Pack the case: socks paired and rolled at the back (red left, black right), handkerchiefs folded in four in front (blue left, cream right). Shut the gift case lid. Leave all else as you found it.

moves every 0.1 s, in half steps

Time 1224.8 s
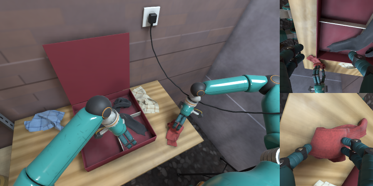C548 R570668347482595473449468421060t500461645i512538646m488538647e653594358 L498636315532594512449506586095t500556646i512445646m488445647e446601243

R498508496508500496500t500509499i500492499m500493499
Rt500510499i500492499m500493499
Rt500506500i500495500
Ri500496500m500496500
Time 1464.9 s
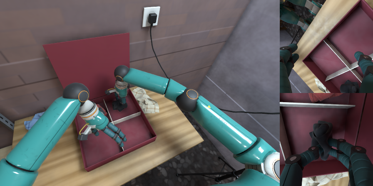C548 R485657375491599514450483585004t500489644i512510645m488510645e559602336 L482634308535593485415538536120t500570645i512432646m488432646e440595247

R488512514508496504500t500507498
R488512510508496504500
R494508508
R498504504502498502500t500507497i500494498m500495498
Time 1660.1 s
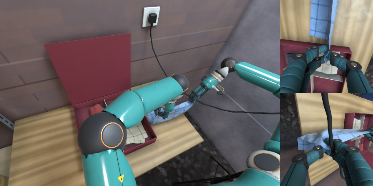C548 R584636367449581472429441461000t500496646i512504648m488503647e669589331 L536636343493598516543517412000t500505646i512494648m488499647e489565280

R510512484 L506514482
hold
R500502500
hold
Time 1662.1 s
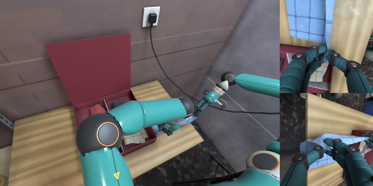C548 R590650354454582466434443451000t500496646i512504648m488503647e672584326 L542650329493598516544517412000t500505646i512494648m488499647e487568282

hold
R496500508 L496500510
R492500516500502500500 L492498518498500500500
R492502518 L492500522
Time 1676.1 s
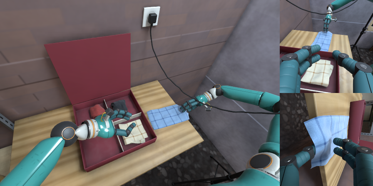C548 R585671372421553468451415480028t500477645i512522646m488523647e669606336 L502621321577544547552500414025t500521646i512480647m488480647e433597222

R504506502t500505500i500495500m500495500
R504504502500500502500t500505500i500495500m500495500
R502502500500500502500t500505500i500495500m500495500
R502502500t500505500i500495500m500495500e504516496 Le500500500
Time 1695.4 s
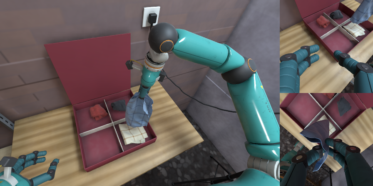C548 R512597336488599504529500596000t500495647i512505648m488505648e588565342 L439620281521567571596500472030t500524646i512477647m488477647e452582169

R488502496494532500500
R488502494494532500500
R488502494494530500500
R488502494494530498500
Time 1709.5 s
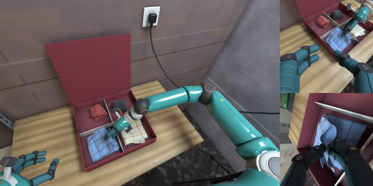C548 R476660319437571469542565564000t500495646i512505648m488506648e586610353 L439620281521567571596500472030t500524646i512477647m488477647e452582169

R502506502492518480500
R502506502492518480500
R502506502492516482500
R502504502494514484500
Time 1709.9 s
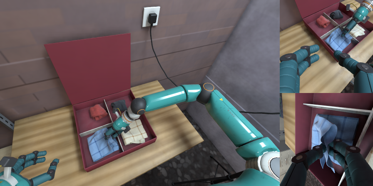C548 R477661319444578472558561554000t500495646i512505648m488506648e583606352 L439620281521567571596500472030t500524646i512477647m488477647e452582169

R502504502494514486500
R502504502494514488500
R502504502496512488500
R502502500498506492500
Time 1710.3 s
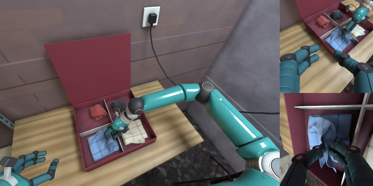C548 R477662320448582475568557546000t500495646i512505648m488505648e580604351 L439620281521567571596500472030t500524646i512477647m488477647e452582169

hold
hold
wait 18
R498498500498500502500t500514493i500488494m500488494
R498494500498500504500t500509495i500492496m500492496
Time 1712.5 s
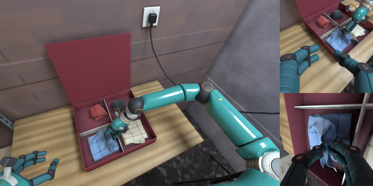C548 R477662319448582474568557545000t500495646i512505648m488505648e580604351 L439620281521567571596500472030t500524646i512477647m488477647e452582169

R498492500500500504500t500494498i500505498m500505498
R500492500500498506500t500498499i500501499m500501499
R502490502t500489500i500510499m500510499
R506490504498500504500t500494500i500505500m500505500
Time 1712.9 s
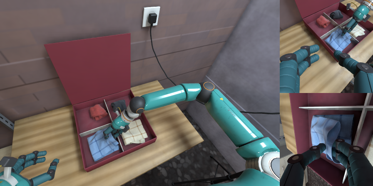C548 R477660320445579473565560546005t500488645i512511646m488511647e581604351 L439620281521567571596500472030t500524646i512477647m488477647e452582169

R508490504498500504500t500489500i500511500m500511500
R512490504498500504500t500497500i500504500m500504500e518494506
R516486506498500504500t500494500i500507500m500507500e520490506
R518484508498500504500t500496500m500504500
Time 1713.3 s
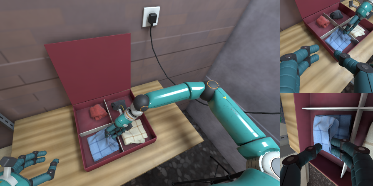C548 R480657321443578472564563545018t500482645i512517646m488517647e585603353 L439620281521567572596500472030t500524646i512477647m488477647e452581169

R522482510t500496500i500504500m500504500
R524478513
R528470513
R534464515
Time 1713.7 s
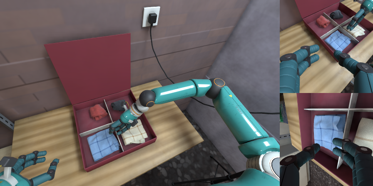C548 R486651324442577472563564544026t500478645i512521646m488521647e592601354 L439620281521567571596500472030t500524646i512477647m488477647e452581169

R540456517
R542452517500500498500
R526468509
R508488502500498498500
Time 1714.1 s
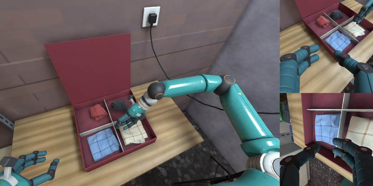C548 R493643326443577472564563545026t500478645i512521646m488521647e600597356 L439620281521567572596500472030t500524646i512477647m488477647e452581169

hold
L500500500
hold
hold
R512484510510500504500t500499500
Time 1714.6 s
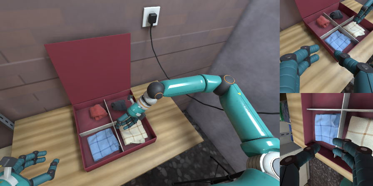C548 R493643326443578472563563545026t500478645i512521646m488521647e599597356 L439620281521567571596500472030t500524646i512477647m488477647e452581169

R522466520518498510500i500501500m500501500
R525458527520498512500e542472501
R525462527518496512500t500499500i500501500m500501500e542474499 Le502502500
R523462527518496512500
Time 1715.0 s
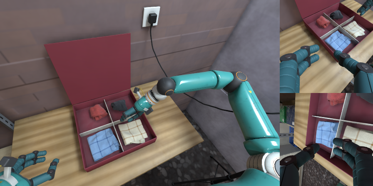C548 R498635332437575482557561556028t500477645i512522646m488522647e608591356 L439621281521567571596499472030t500524646i512477647m488477647e452581169

R525466525520498510500t500499500i500501500m500501500
R525458525520498512500
R527466527518496512500t500499500i500501500m500501500
R523466531520496512500
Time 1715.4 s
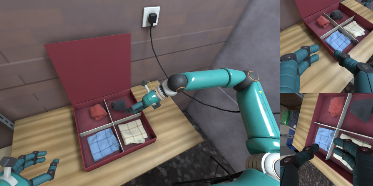C548 R504626338430571491550557566029t500476645i512523647m488523647e617588355 L439620281521567572596500472030t500524646i512477647m488477647e452582169

R521468534520498512500t500499500i500501500m500501500
R521468534518498512500
R523470537520496512500t500499500i500501500m500501500
R521472536520496512500
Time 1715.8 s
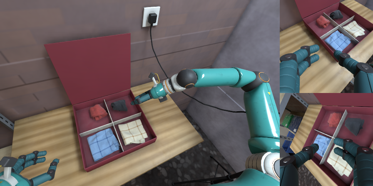C548 R508619346424565500543551575031t500475645i512524647m488524647e626587354 L439620281521567572596500472030t500524646i512477647m488477647e452582169

R519472536518498512500t500499500i500501500m500501500
R519470534518498512500
R519468534520498512500t500499500i500501500m500501500
R521468544522496514500e538496489
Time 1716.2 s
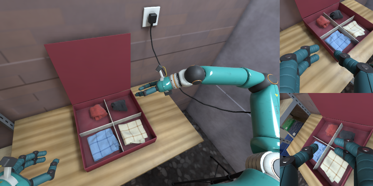C548 R512613354418557507537543582033t500474645i512524647m488525647e634588352 L439620281521567572596500472030t500524646i512477647m488477647e452582169

R523470555526496517500t500499500i500501500m500501500
R523474559526496517500i500501500
R523476559526496517500t500499500i500502500m500501500
R525474559526496517500t500499500m500501500
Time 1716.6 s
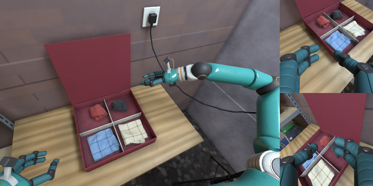C548 R517607365412546513530532590035t500473645i512525647m488525647e642588349 L439620281521567571596500472030t500524646i512477647m488477647e452581169

R527474559526496517500t500499500m500502500
R525482561526496517500t500499500m500501500
R519488562526496517500t500499500i500501500m500501500
R519492566526496517500t500499500
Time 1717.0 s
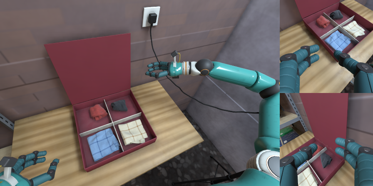C548 R522602381406529518524515596037t500472646i512527647m488527647e648592348 L439620281521567572596500472030t500524646i512477647m488477647e452581169

R519490566526496517500t500499500i500501500m500501500
R521492566526496517500t500499500i500501500
R519494560524498517500
R511498536516500510500
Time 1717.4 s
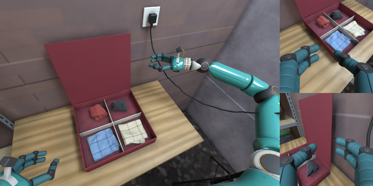C548 R526600394403515520521501598039t500471646i512528647m488527647e649601349 L439620281521567571596500472030t500524646i512477647m488477647e452581169

R504500512
R500498500
hold
hold
hold
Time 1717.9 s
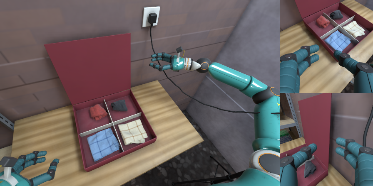C548 R526600395403514521521500598039t500471646i512528647m488527647e649603349 L439620281521567571596500472030t500524646i512477647m488477647e452581169

R484498508500498502500
R466496513498496504500t500501500i500499500m500499500
R458496517498496504500
R460494517498498504500
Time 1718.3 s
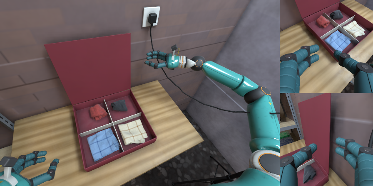C548 R519599398402512518518502598038t500472646i512527647m488527647e643606352 L439620281521567571596500472030t500524646i512477647m488477647e452581169

R462494515498498506500t500501500i500499500e460508515
R462496515498498506500m500499500e460510513
R462498517498498504500t500504499i500497499m500496499
R462496517498498504500t500501500i500499500m500499500
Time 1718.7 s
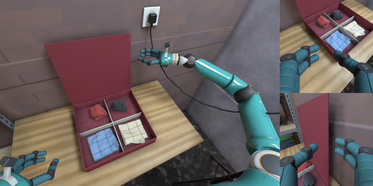C548 R511598401402509516516504599034t500474645i512526646m488525647e633609355 L439620281521567572596500472030t500524646i512477647m488477647e452581169

R462498517498498504500t500504499i500497499m500496499
R462498517498498506500t500501500i500499500m500499500
R462498519498498506500t500503499i500497499m500497499
R464498519498498504500t500499501i500500501m500501501
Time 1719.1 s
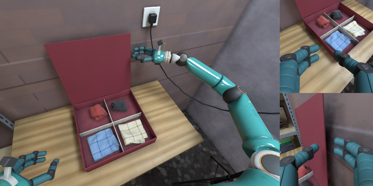C548 R502598405401505514514506599030t500476645i512524646m488523646e622613357 L439620281521567571596500472030t500524646i512477647m488477647e452581169

R478498512
hold
R500500500
hold
R498500500
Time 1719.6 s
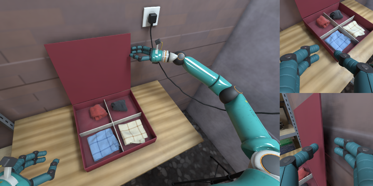C548 R501598406401505514514506599033t500475646i512525647m488524647e618613357 L439620281521567571596500472030t500524646i512477647m488477647e452581169

R490498494
R482498490t500501499i500499499m500498499
R474498485t500502500i500498500
R472500485t500504500i500496500m500496500
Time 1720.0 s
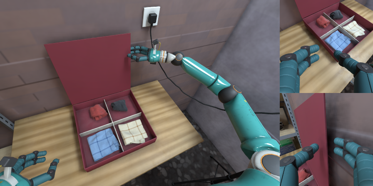C548 R498597404401505514514507599031t500475645i512524647m488524647e616613357 L439620281521567571596500472030t500524646i512477647m488477647e452581169

R476500487t500503499i500498499m500497499
R482502490t500502500i500497500m500498500
R490500494t500504499i500496499m500497499
Rt500501500i500499500m500499500
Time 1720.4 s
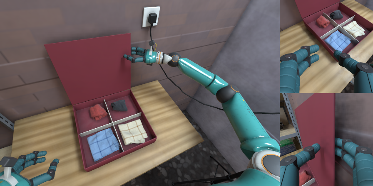C548 R493597402401505514514507599024t500479645i512520646m488520646e614612357 L439620281521567571596500472030t500524646i512477647m488477647e452581169

Rt500504499i500497499m500497499
R500500502t500501501i500498501m500498501
Rt500502500i500499500m500499500
R498500500t500500501i500499501m500499501
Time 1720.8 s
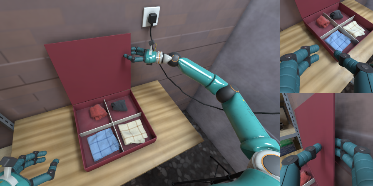C548 R493597402401505514514507599019t500482645i512518646m488518646e614612357 L439620281521567571596500472030t500524646i512477647m488477647e452581169

hold
hold
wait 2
R500500498500496502500t500503499i500498499m500498499
R502500496502492502500t500507497i500495498m500495498
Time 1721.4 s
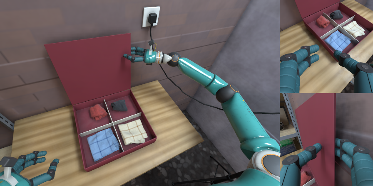C548 R493597402401505513514506599019t500481646i512517647m488517647e613613357 L439620281521567571596500472030t500524646i512477647m488477647e452581169

R504502492504490502500t500503499i500497499m500498499
R510500488508490504500t500505499i500496499m500496499
R514500484510488506500t500507497i500494498m500494498
R516500480512486506500t500499501i500500501m500499501
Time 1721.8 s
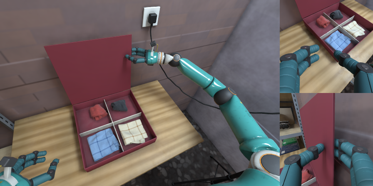C548 R495597399400501505505502600006t500489643i512512645m488512645e613618357 L439620281521567571596500472030t500524646i512477647m488477647e452581169

R517502476514486506500t500499501i500500501m500501501
R517502472514486506500t500503500i500498500m500498500
R519504470516484506500t500498502i500501501m500501501e510522496
R519504470518482506500e508520496
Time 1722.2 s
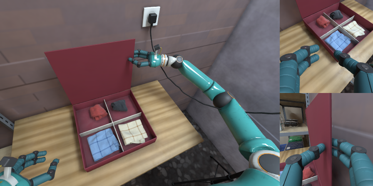C548 R499598393400496494494490599005t500489644i512511646m488511646e615623356 L439620281521567572596500472030t500524646i512477647m488477647e452581169

R521506468518482506500
R521510466518482506500t500498500
R521510464520482506500
R521510464522482504500
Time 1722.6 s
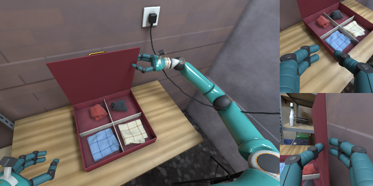C548 R503599385402494480482476595011t500485646i512513647m488513647e617628355 L439620281521567571596500472030t500524646i512477647m488477647e452581169

R521512464522482504500
R519514466520482504500
R519518466520484504500
R519518466520486502500
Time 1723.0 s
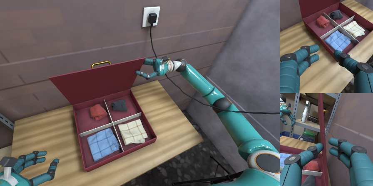C548 R508602377406495467472460587011t500485645i512513647m488513647e618632354 L439620281521567572596500472030t500524646i512477647m488477647e452581169

R519518466522486502500e512504496
R517516468522488502500
R513520468520490502500
R511520472518490504500t500501500
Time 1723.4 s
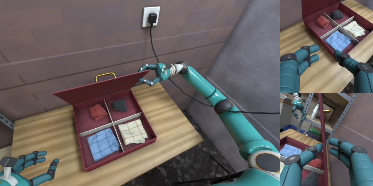C548 R511606371409499459466448578011t500485645i512513647m488513647e621634353 L439620281521567572596500473030t500524646i512477647m488477647e452581169

R506512482
R502504494
hold
hold
